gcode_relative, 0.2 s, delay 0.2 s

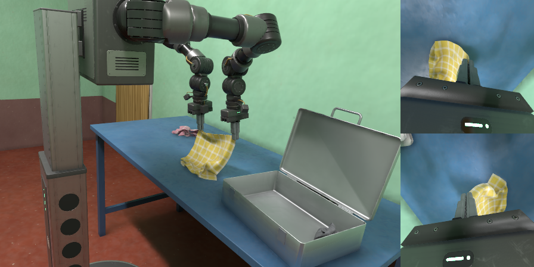R 529 -128 175, 11 -9 -99, -99 -4 -10, 2. L 512 109 154, 11 0 -99, 99 4 11, 2. Base. Camera -268 -1038 541, 54 79 -29, 84 -54 8

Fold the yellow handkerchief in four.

T1 G91 G1 X14.5 Y0.0 Z-10.3 A-0.1 B-0.5 C0.0 S0.0
T2 G91 G1 X13.2 Y0.5 Z-9.8 A0.2 B-0.8 C0.0 S5.1
